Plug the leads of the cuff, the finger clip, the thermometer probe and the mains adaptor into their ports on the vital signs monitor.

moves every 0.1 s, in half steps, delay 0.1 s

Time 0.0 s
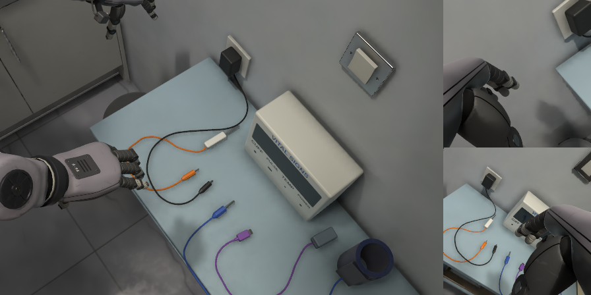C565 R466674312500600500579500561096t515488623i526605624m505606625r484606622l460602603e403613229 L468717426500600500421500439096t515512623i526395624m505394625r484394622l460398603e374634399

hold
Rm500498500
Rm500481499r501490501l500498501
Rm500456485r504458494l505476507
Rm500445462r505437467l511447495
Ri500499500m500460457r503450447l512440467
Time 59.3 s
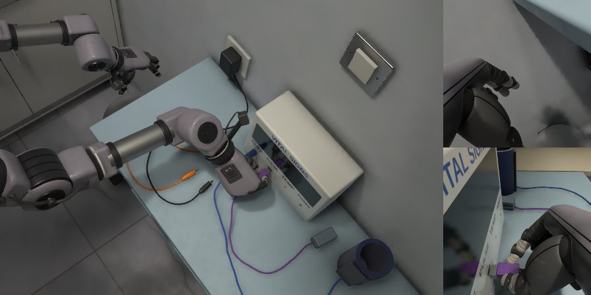C565 R545744343549583527539507408006t516530624i521556625m505545562r488543556l472540550e437698321 L468779426500600500421500439096t515512623i526395624m505394625r484394622l460398603e374696399

R505500504
R507500503
R508498505t504523492i498479490m500500501
R508498505t505526490i498476488
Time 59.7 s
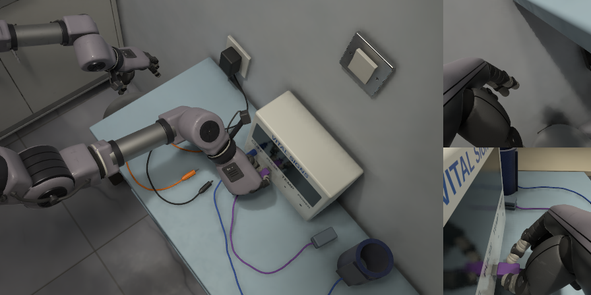C565 R546744343549583527539507408006t516530624i521556625m505545562r488543556l472540550e438697322 L467780426500600500421500439096t515512623i526395624m505394625r484394622l460398603e374696399

R508500505t506530488i498473485
Rt507533486i498470483
Rt508535484i498467480
Rt508537482i497465478
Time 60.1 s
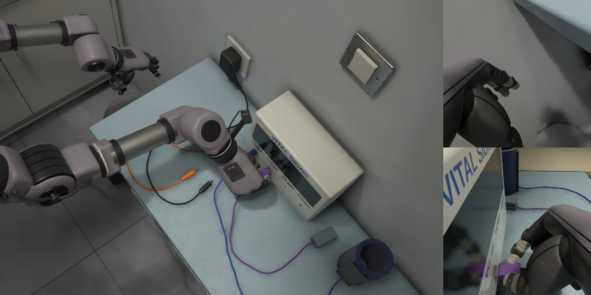C565 R547744343549583527539507408004t514531624i521556625m505545563r488543556l472540550e438696322 L467780426500600500421500439096t515512623i526395624m505394625r484394622l460398603e374696399

R503498505t509536483
hold
R504500507500502500500
R505500509500504500500
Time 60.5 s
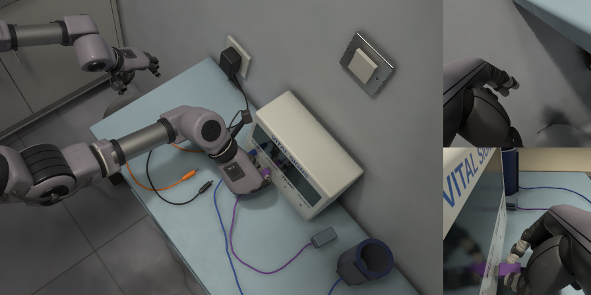C565 R547744343549583527539507408004t513532624i521556625m505545563r488543556l472540550e438696322 L467780426500600500421500439096t515512623i526395624m505394625r484394622l460398603e374696399

R507498507499506498500
R508498509501506497500
R508500509502506499500
R508500509500506500500
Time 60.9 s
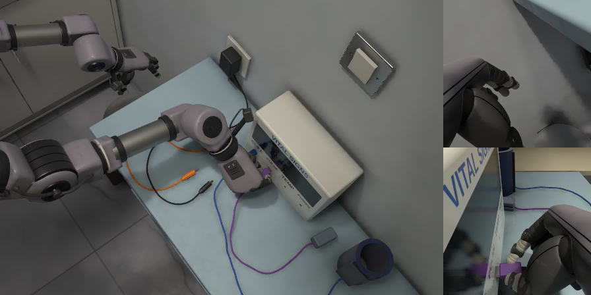C565 R547744344550583524535506406003t512533623i521556625m505545563r488543556l472540550e439695324 L467780426500600500421500439096t515512623i526395624m505394625r484394622l460398603e374696399

R509500511500504500500
R509500511502504499500t512535483i497464477
hold
hold
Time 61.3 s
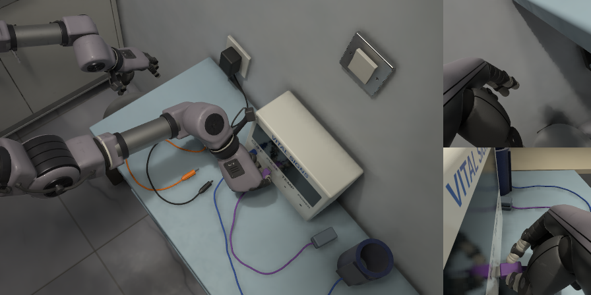C565 R547744344551583523531507405003t512533623i521556625m505545563r488543556l472540550e441693326 L467780426500600500421500439096t515512623i526395624m505394625r484394622l460398603e374696399

R509498511499502498500
Rt514534484
R509498511502502499500
R507496512502502499500
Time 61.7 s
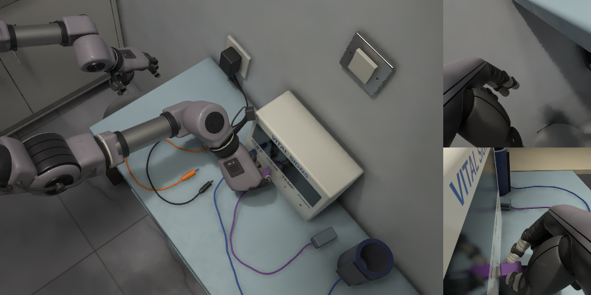C565 R547744344551583521530506405003t512534623i521557626m505545563r488543556l472540550e441693327 L467780426500600500421500439096t515512623i526395624m505394625r484394622l460398603e374696399

R507496512502504499500
R507496512
hold
hold
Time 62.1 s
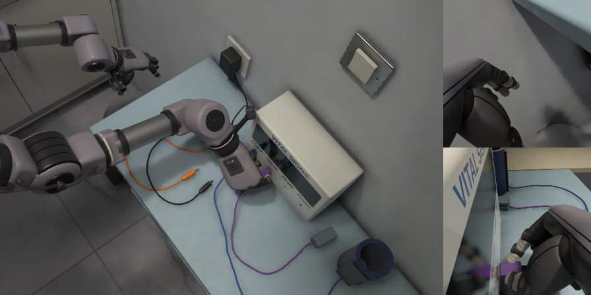C565 R547744344552583521528507404003t513533623i521557626m505545563r488543556l472540550e441692327 L467780426500600500421500439096t515512623i526395624m505394625r484394622l460398603e374696399

hold
R509496511
hold
R510496513
R509496511
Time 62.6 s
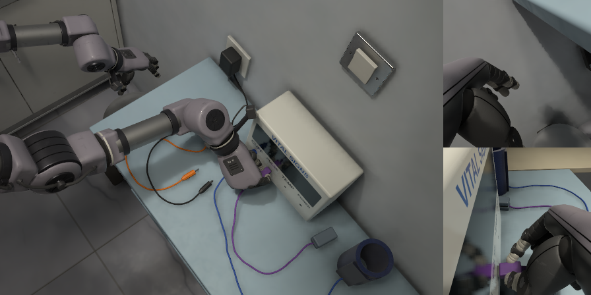C565 R547744345552583521528507404003t514533623i521557626m505545563r488543556l472540550e441692328 L467780426500600500421500439096t515512623i526395624m505394625r484394622l460398603e374696399

R509496511
R511496510
R511496510t513535483i498463476
hold
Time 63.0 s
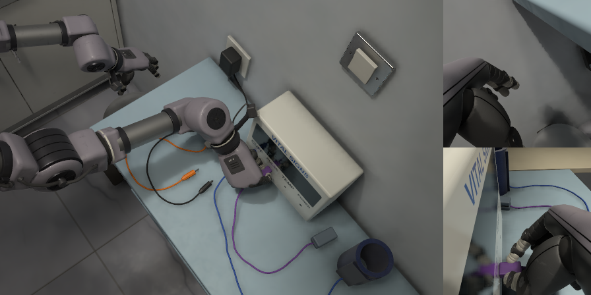C565 R547744345552583521528507404004t514533624i521557626m505545563r488543556l472540550e442691328 L467780426500600500421500439096t515512623i526395624m505394625r484394622l460398603e374696399

hold
R511496510
R512496512
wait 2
R510498508
R508500505
R504500502
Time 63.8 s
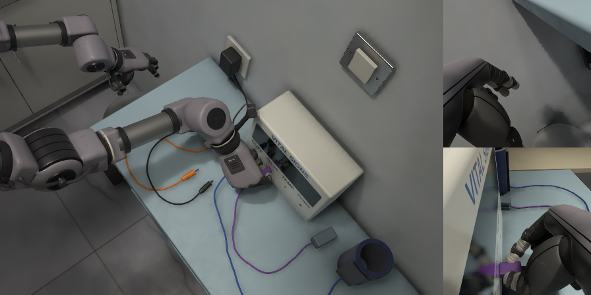C565 R547744345552583521528507404004t515533624i521557626m505545563r488543556l472540550e442691328 L467780426500600500421500439096t515512623i526395624m505394625r484394622l460398603e374696399

R503500501
R502500499
R499500498
R498502497
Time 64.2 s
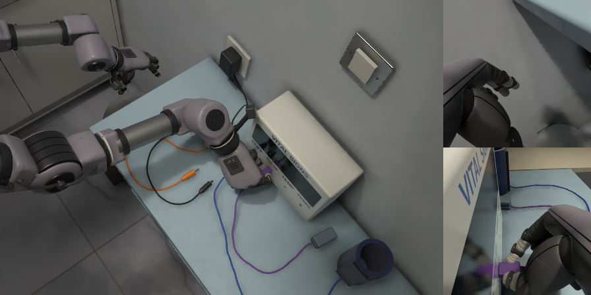C565 R547744345552583521528507404004t515532624i521557626m505545563r488543556l472540550e441692327 L467779426500600500421500439096t515512623i526395624m505394625r484394622l460398603e374696399

hold
hold
R501502497
hold
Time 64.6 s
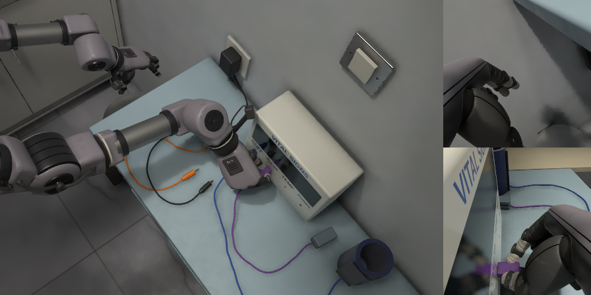C565 R547744345552583522529507404005t517532624i521556625m505545563r488543556l472540550e440693327 L468779426500600500421500439096t515512623i526395624m505394625r484394622l460398603e374696399

hold
R504500500
R507500503
R509498504
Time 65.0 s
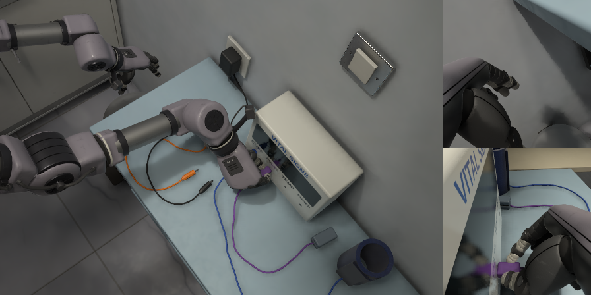C565 R547744345552583522529507404004t517532624i521556625m505545563r488543556l472540550e441693327 L467779426500600500421500439096t515512623i526395624m505394625r484394622l460398603e374696399

R511496507
R512496509
R512496509
R512496509
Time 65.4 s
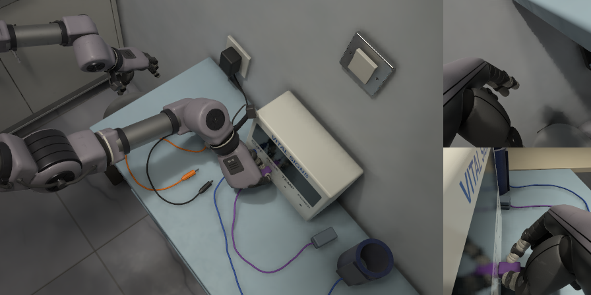C565 R547744345552583521528507404004t516532624i521557626m505545563r488543556l472540550e442691328 L467780426500600500421500439096t515512623i526395624m505394625r484394622l460398603e374696399

hold
R511498507499498498500
R510498505501496497500t511535484i498462476
R509498504502494499500
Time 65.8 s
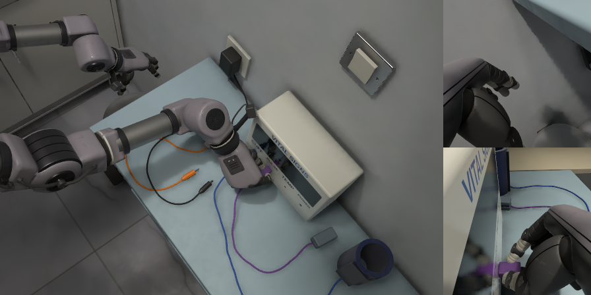C565 R547744345551583521529506405004t516532624i521557626m505545563r488543556l472540550e442691328 L467780426500600500421500439096t515512623i526395624m505394625r484394622l460398603e374696399

R507500503502492499500
R506500501502492499500
R503500501500494500500
R502500499500494500500
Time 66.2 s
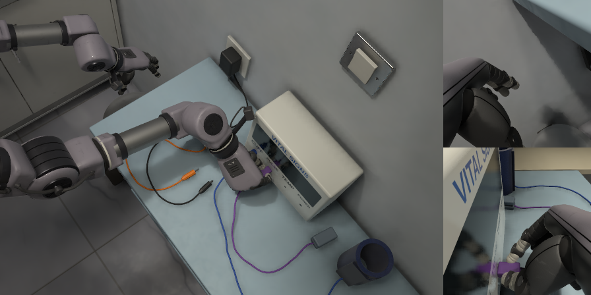C565 R547744345551583524534507406005t517532624i521556626m505545563r488543556l472540550e440694325 L467780426500600500421500439096t515512623i526395624m505394625r484394622l460398603e374696399

R502500499502494499500
hold
R502500499
R502500499500500500500t508536483i498463475
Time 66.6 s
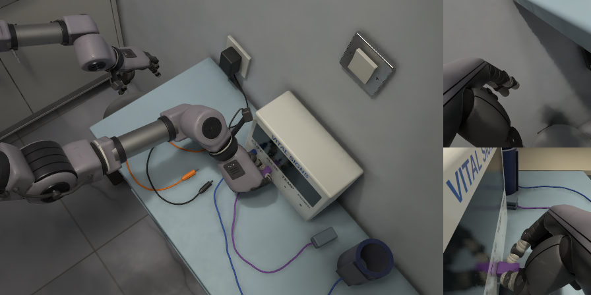C565 R547744344550583526538507408005t518531624i521556625m505545563r488543556l472540550e439695324 L467779426500600500421500439096t515512623i526395624m505394625r484394622l460398603e374696399

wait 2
R503500501
R506500501
R508500502
R511500503
